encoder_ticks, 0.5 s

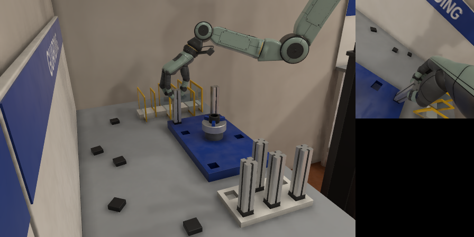R joints 24 19 88 18 -73 -29, 669 -177 165, 2 -1 -100, 100 8 2, 22, tips 20 35 148, 27 75 151, 6 77 150, -16 68 146. Torso joints 835. Base. Camera 900 873 532, -20 -89 -41, -97 23 -4
2320,2267,3049,2249,1214,1720,22,20,35,148,27,75,151,6,77,150,-16,68,146,835,0,0,2048

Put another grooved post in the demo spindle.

2320,2265,3028,2251,1235,1713,7,23,64,137,27,54,143,6,66,146,-16,68,146,835,0,0,2048
